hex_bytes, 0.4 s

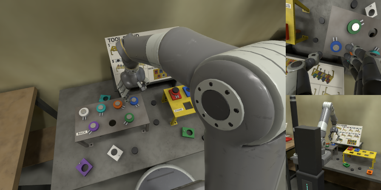R -46 590 399, 0 100 0, -90 0 -44, 67, tips 0 -46 176, 30 45 178, 0 44 178, -30 44 178. Base. Camera 839, 0 84 54, 100 0 0

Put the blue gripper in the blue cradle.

7EE87F9568058097828DF800800800800800800800800800800800800800800800
